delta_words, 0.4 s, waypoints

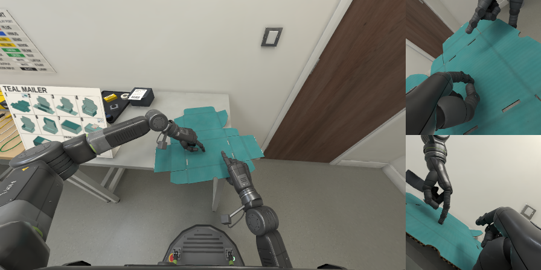R 95 510 282, -23 64 73, -19 -77 61, 72, tips 15 -13 123, 16 105 124, 6 43 74, -10 40 66, -22 39 60. L -61 524 373, 2 100 1, -99 2 -16, 0, tips 33 -78 95, 29 -111 121, 6 -40 64, -10 -38 59, -22 -37 55. Base. Camera 1383, 0 74 67, 100 0 0

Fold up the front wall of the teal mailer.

R up 6 close 2t501502501i500500500m500500501r500500500l500500500 L left 1 down 3 tipleft 1t500500500i500503501m500500500r500500500l500500500 B500500500
